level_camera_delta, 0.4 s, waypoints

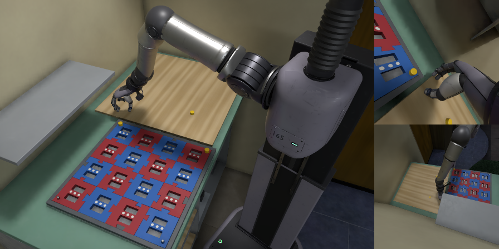R -256 769 904, -2 100 -1, -99 -1 11, 32, tips 12 17 104, 20 62 105, 6 61 105, -8 34 55. Base. Camera 1655, 0 69 73, 100 0 0

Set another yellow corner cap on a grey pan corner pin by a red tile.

R537510631497523505499t500500500i500499500m500500500r500500499 B500500500
